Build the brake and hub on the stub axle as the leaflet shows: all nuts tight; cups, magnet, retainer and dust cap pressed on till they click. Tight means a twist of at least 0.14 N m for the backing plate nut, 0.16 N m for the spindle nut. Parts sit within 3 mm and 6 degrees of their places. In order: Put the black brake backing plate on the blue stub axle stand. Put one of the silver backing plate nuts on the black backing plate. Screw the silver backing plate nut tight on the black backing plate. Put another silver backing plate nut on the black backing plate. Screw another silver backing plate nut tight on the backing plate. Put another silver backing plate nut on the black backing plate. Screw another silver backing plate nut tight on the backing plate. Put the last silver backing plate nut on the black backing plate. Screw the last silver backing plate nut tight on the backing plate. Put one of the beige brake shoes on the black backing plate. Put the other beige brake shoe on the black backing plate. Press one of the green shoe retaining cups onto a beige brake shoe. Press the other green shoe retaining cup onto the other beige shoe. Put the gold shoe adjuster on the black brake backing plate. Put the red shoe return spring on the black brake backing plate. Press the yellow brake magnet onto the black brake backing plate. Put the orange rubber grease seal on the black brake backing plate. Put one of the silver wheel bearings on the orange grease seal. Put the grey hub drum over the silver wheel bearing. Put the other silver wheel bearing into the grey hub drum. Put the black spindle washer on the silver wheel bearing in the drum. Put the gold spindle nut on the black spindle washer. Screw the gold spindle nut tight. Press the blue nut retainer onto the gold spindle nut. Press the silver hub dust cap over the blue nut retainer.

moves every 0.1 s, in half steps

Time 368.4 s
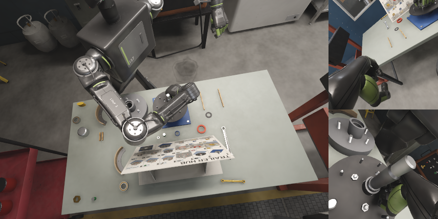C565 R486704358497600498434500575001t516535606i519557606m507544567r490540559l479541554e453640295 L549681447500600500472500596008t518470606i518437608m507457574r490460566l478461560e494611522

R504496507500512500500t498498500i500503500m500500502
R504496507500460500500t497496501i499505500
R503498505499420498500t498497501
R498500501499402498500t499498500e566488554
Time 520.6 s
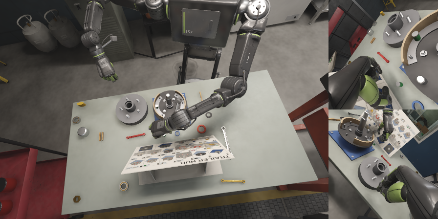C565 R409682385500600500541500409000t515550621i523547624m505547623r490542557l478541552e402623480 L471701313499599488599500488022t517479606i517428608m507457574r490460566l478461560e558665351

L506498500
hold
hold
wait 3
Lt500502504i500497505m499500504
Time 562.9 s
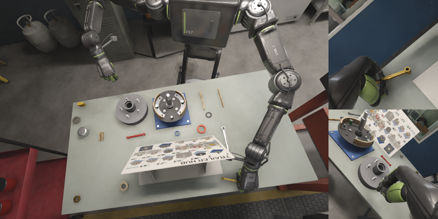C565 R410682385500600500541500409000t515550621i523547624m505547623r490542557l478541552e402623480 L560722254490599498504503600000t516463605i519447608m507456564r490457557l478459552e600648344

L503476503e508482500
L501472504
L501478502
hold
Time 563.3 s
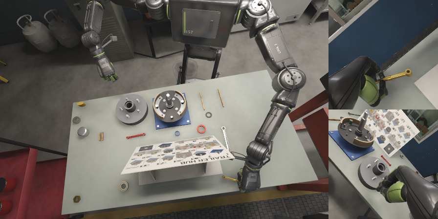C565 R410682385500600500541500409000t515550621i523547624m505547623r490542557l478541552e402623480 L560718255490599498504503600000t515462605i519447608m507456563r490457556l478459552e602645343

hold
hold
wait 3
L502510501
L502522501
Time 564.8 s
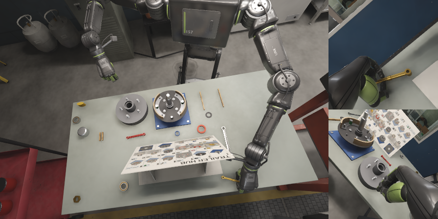C565 R410682385500600500541500409000t515550621i523547624m505547623r490542557l478541552e402623480 L560724254490599498504503600006t515469606i518440608m507456565r490458557l477459552e599649344

Lt502505501i499492500m500501507r500500505l501501504
Lt502501500i500499500m500500506r500500503
Lt502499500r500500502l501500502
L502496501r500500502
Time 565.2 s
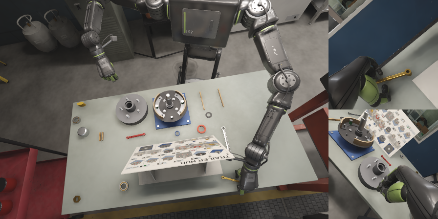C565 R410682385500600500541500409000t515550621i523547624m505547623r490542557l478541552e402623480 L560724254490599498504503600014t517474606i517433607m507457573r490459562l478460556e599649344

L502482501r500500502
L502468501t501499500r500500502l500500502
L502472501t500499500
hold
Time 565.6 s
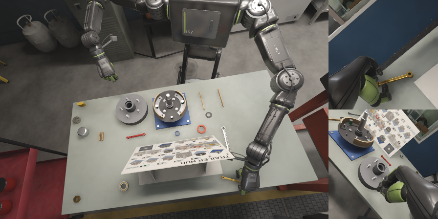C565 R410682385500600500541500409000t515550621i523547624m505547623r490542557l478541552e402623480 L560720254490599498504503600014t518473607i517433607m507457574r490459565l478461559e601647343

Lt499499500m500500501r500501501
L501498502
hold
hold
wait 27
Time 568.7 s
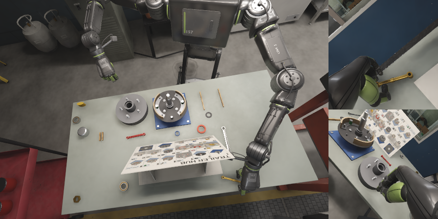C565 R410682385500600500541500409000t515550621i523547624m505547623r490542557l478541552e402623480 L560719254490599498504503600013t517473607i517433607m507457574r490460566l478460559e601647343

L502500501500514500500
L503502503500526500500
L505502503500530500500
L502504501501528502500
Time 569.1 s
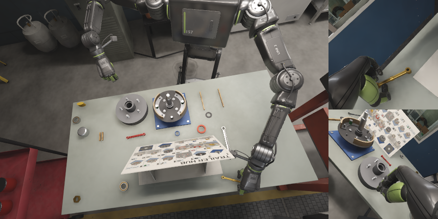C565 R410682385500600500541500409000t515550621i523547624m505547623r490542557l478541552e402623480 L561720254490599499521503598013t517473607i517433607m507457574r490460566l478460559e601648344

L501510502501518502500
L501514504
L503512503
L502508501
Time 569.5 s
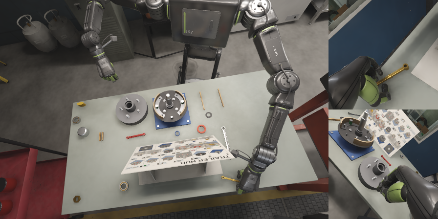C565 R410682385500600500541500409000t515550621i523547624m505547623r490542557l478541552e402623480 L561723254489599500527503596013t517473607i517433607m507457574r490460566l478460559e600651344

L502508501
L501510502
hold
hold
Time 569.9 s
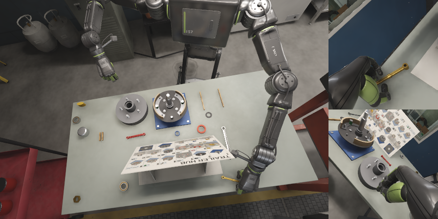C565 R410682385500600500541500409000t515550621i523547624m505547623r490542557l478541552e402623480 L560724254489599500526503596013t517472606i517433607m507457574r490460566l478460559e598652344

hold
L503504503
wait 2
Lt501501501
Lt501497501i500503500
Lt501496501i501505501
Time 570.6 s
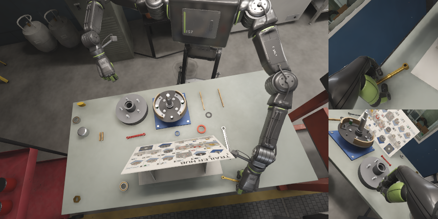C565 R410682385500600500541500409000t515550621i523547624m505547623r490542557l478541552e402623480 L561724254489599500526503596011t517472606i517435608m507457574r490460566l478460559e599652344

L502502501i500505500
Lt500497500i500505500
Li501505500
Lt500498500i501505500
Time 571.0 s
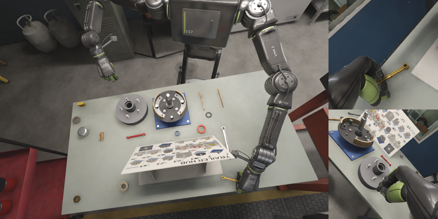C565 R409682385500600500541500409000t515550621i523547624m505547623r490542557l478541552e402623480 L560724254489599500526503596004t518468606i518441608m507457574r490460566l478460559e598652344

Lt500498501i501505500
Lt500497501i500505500
Lt500497500i500505500
Lt500498500i500501500
Lt500499499i500502498m500500499
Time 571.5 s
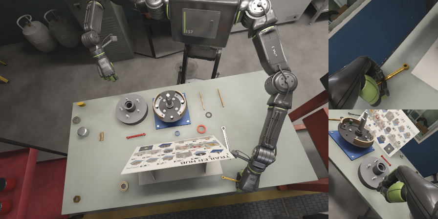C565 R409682385500600500541500409000t515550621i523547624m505547623r490542557l478541552e402623480 L560724254489599500526503596000t518465606i519446608m507457574r490460566l478460559e598652344

L503502503t501497498i501503497m500500497r500500497l501500498
hold
Lt500497499i501504499m500500497r500500497l501499497
Lm500500497r500500497
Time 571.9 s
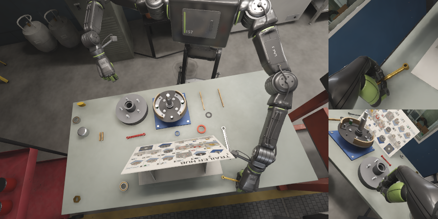C565 R410682385500600500541500409000t515550621i523547624m505547623r490542557l478541552e402623480 L561724254489599500526503596000t518465606i519446608m507457571r490460562l479460557e598652344

Lm500500497l500500498
Li500504498m500500497r500500497l500500498
hold
Lm500500497r500499498l500499498
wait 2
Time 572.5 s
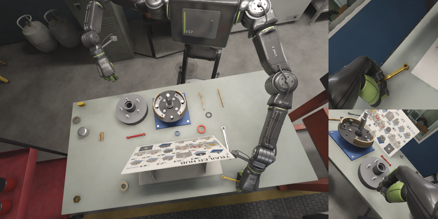C565 R410682385500600500541500409000t515550621i523547624m505547623r490542557l478541552e402623480 L561724254489599500526503596000t518465606i519446608m507457566r490459559l478459553e599652344

Lm500499498r500499499l500500499
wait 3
L503498503t500495498i501506497m500500501l501500500
L503496503t501488494i502511493m500500502r500500501l501500501
Lt502481489i504517488m500500501r500499500l501500500
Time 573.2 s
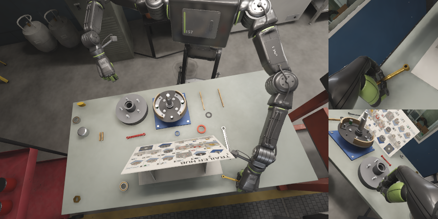C565 R410682385500600500541500409000t515550621i523547624m505547623r490542557l478541552e402623480 L561724254489599500526503596000t517465606i519447607m507456565r490458558l478459553e599652344

L501494502t503480488i504518487m500500499r500499499l500500499
L501492502i504519486
L501488502t504481489m500499498r500500498l500499499
L501484502
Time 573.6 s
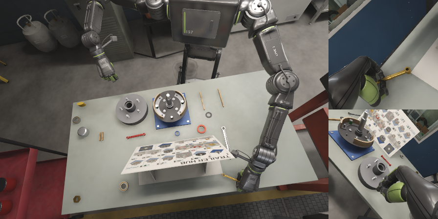C565 R410682385500600500541500409000t515550621i523547624m505547623r490542557l478541552e402623480 L561723254489599500526503596000t517463605i519447607m507455564r490457557l478459552e600651344

L502480501
L502474501
L502472501e507478494
L501480502e503482497
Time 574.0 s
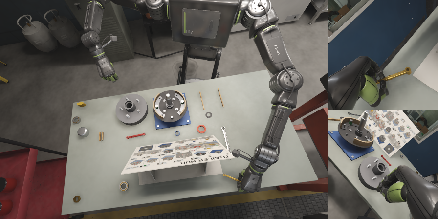C565 R410682385500600500541500409000t515550621i523547624m505547623r490542557l478541552e402623480 L561719254489599500526503596000t517463605i519447607m507455563r490457556l478458551e602648344

L502488501e499494498
hold
hold
hold
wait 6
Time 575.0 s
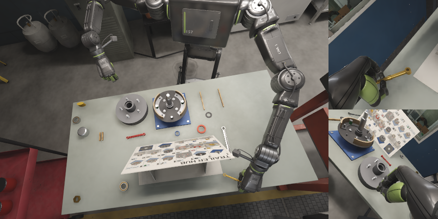C565 R410682385500600500541500409000t515550621i523547624m505547623r490542557l478541552e402623480 L561718254489599500526503596000t517463605i519447607m507455563r490457556l478458551e602647344

hold
L526490509
L552482520
L565466545
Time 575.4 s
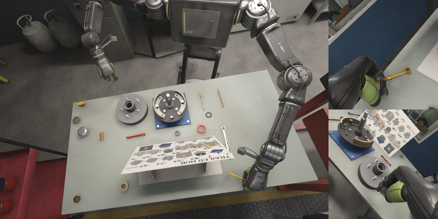C565 R409682385501600500541500409000t515550621i523547624m505547623r490542557l478541552e402623480 L567715257490599500526503596000t517463605i519447607m507455563r490457556l478458551e608646346

L556456571
L535450590500500500500
L512452599500500500500
L495456602
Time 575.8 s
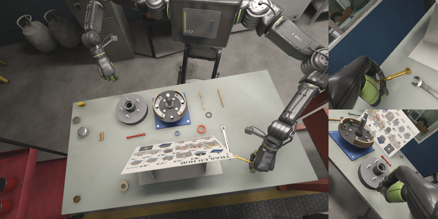C565 R410681385500600500541500409000t515550621i523547624m505547623r490542557l478541552e402623480 L573706277490599499526503596000t517463605i519447607m507455563r490457556l478458551e629638356

L484460603
L477464605e545478539
L472468604500500500500
L468470603
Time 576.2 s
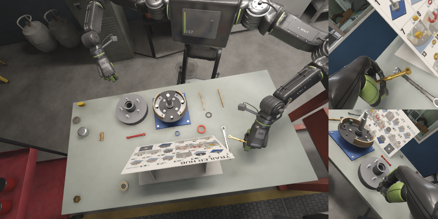C565 R410682385500600500541500409000t515550621i523547624m505547623r490542557l478541552e402623480 L567698299490599499526504596000t517463605i519447607m507455563r490457556l478458551e640634365

L465470602
L455470597502498501500
L444472592501494502500
L429476584501488502500
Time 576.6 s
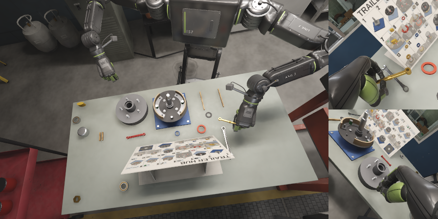C565 R410681385500600500541500409000t515550621i523547624m505547623r490542557l478541552e402623480 L557693319489599499523504597000t517463605i519447607m507455563r490457556l478458551e642634368

L420480576501482502500e443512442
L414480569499480502500e420514428
L412480568499480502500e400518423
L413480567499480504500e383522428
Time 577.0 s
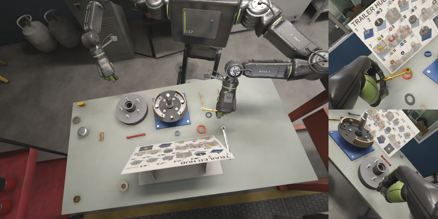C565 R410682385500600500541500409000t515550621i523547624m505547623r490542557l478541552e402623480 L538689333488599496508505600000t517463605i519447607m507455563r490457556l478458551e626637353

L414482569499480504500e366524435
L412486570499480502500e348524445
L412490570499480502500e337502456
L412496570499480502500e333476470
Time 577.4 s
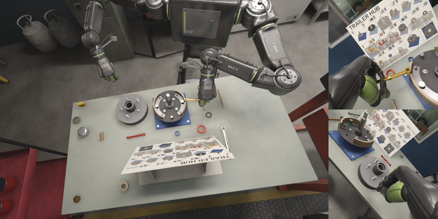C565 R409682385500600500541500409000t515550621i523547624m505547623r490542557l478541552e402623480 L518686348486599493493506600000t517463605i519447607m507455563r490457556l478458551e595641341

L413502567499480502500e336464488
L413510565499480502500t505481488l500500499e340464508
L414518561499480502500e351478525
L417526550497482503500e371494536
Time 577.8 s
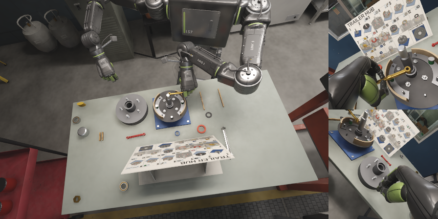C565 R409682385500600500541500409000t515550621i523547624m505547623r490542557l478541552e402623480 L499690360487598489478508597000t517463605i519447607m507455563r490457556l478458551e560635341

L423530535499484502500e397512541
L439528518501490502500e433526534
L456522507e463530523
L480512502e483522513
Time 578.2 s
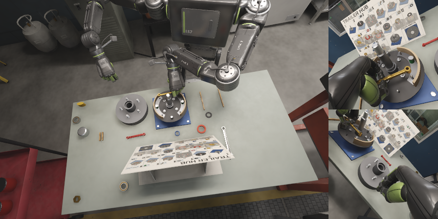C565 R409682385500600500541500409000t515550621i523547624m505547623r490542557l478541552e402623480 L486696363487598487471508595000t517463605i519447607m507455563r490457556l478458551e545639347

L496502501e495506504
Le498498501
hold
hold
hold
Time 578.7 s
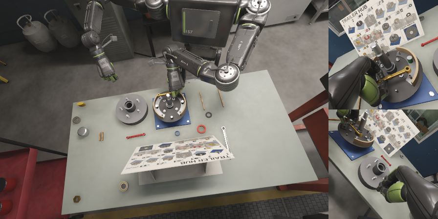C565 R409682385500600500541500409000t515550621i523547624m505547623r490542557l478541552e402623480 L486696363487598488472508596000t517463605i519447607m507455563r490457556l478458551e544639348

hold
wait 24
Lt505481489
hold
hold
